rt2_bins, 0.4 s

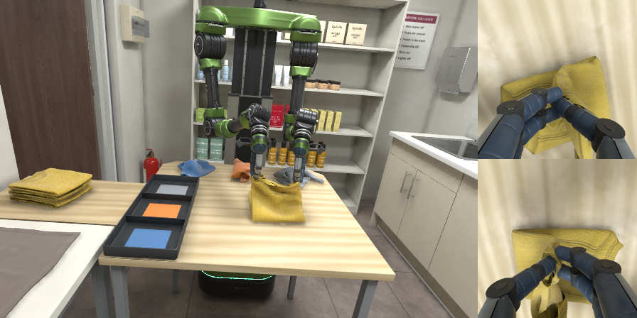R 541 5 123, 20 -1 -98, -98 -6 -20, 0, tips 0 -8 145, 12 5 147, -12 4 146. L 543 162 120, 20 0 -98, 92 -35 19, 0, tips 0 2 143, 12 -3 147, -12 -1 145. Base. Camera 1512 -109 534, -94 4 -34, 2 100 8

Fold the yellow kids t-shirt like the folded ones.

0 109 127 111 128 118 129 255 128 128 128 128 128 128 128 128 128 111 126 110 127 118 128 255 128 128 128 128 128 128 128 128 128 128 128 128
